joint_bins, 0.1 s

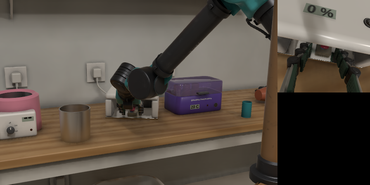R joints -68 42 134 -43 61 62, 650 659 30, 73 23 -64, 31 -95 0, 52. Camera -490 158 389, 90 37 -22, 38 -92 1

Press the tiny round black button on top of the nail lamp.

126 123 127 130 130 129 114
